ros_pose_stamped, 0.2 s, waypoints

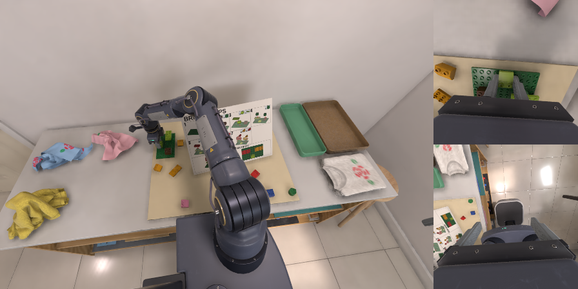R 375 32 485, 0 0 -100, 0 -100 0, 110. L -245 671 37, 0 1 -100, 2 100 1, 30. Base. Head 82 55. Camera -20 73 832, 8 57 -82, 99 -14 0
right_pose: {position: {x: 0.3753, y: 0.0316, z: 0.4850}, orientation: {x: 1.000, y: -0.001, z: 0.000, w: 0.001}}
right_gripper: {position: 0.1100}
left_pose: {position: {x: -0.2454, y: 0.6714, z: 0.0370}, orientation: {x: -0.012, y: -1.000, z: -0.003, w: 0.001}}
left_gripper: {position: 0.0305}
base: {forward: 0.0000, left: 0.0000, turn_left: 0.000}
head: {pan: 1.430, tilt: 0.961}

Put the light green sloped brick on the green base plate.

right_pose: {position: {x: 0.3757, y: 0.0321, z: 0.4849}, orientation: {x: 1.000, y: 0.000, z: 0.000, w: 0.000}}
left_pose: {position: {x: -0.2443, y: 0.6710, z: 0.0277}, orientation: {x: -0.020, y: -1.000, z: -0.002, w: 0.001}}
left_gripper: {position: 0.0000}
base: {forward: 0.0000, left: -0.0002, turn_left: 0.000}
head: {pan: 1.425, tilt: 0.959}
